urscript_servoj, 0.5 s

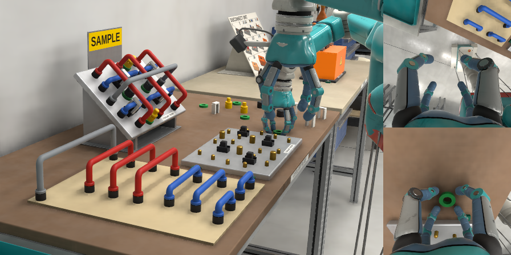R joints 22 98 -41 127 84 -68 -72, 302 -439 7, 0 0 -100, -38 93 0, 46, tips 0 -30 123, 30 0 123, 0 29 123, -29 0 123. L joints 99 80 -73 112 -66 97 10, 398 299 255, 0 -1 -100, 71 -71 0, 70, tips 0 42 123, 41 0 123, 0 -41 123, -41 0 123. Torso joints 431. Base. Camera 543 1217 477, 1 -96 -27, -100 -2 3
servoj([0.3901, 1.7154, -0.7167, 2.2217, 1.4728, -1.1839, -1.2551]) # right
rq_move(163) # right
set_thumb([0.000, -0.030, 0.123]) # right
set_index([0.030, 0.000, 0.123]) # right
set_middle([0.000, 0.029, 0.123]) # right
set_ring([-0.029, 0.000, 0.123]) # right
servoj([1.7331, 1.3978, -1.2686, 1.9553, -1.1571, 1.6884, 0.1748]) # left
rq_move(114) # left
set_thumb([0.000, 0.042, 0.123]) # left
set_index([0.041, 0.000, 0.123]) # left
set_middle([0.000, -0.041, 0.123]) # left
set_ring([-0.041, 0.000, 0.123]) # left
set_torso([0.431])
set_base([0.000, 0.000, 0.0000])

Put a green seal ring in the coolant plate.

servoj([0.3887, 1.7192, -0.7163, 2.2208, 1.4760, -1.1805, -1.2585]) # right
rq_move(197) # right
set_thumb([0.000, -0.023, 0.123]) # right
set_index([0.025, 0.000, 0.122]) # right
set_middle([0.000, 0.024, 0.122]) # right
set_ring([-0.024, 0.000, 0.122]) # right
set_thumb([0.000, 0.041, 0.124]) # left
set_index([0.042, 0.000, 0.123]) # left
set_middle([0.000, -0.042, 0.123]) # left
set_ring([-0.042, 0.000, 0.123]) # left
